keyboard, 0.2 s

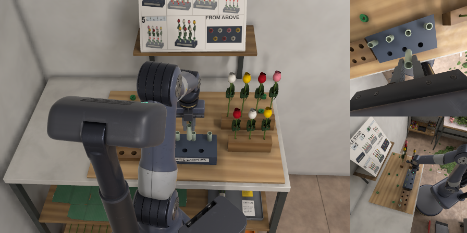R 2 1024 932, -1 100 0, 100 1 -6, 19. Base. Camera 2014, -3 72 69, 100 5 0

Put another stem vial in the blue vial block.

> d27 f5 s7 x6
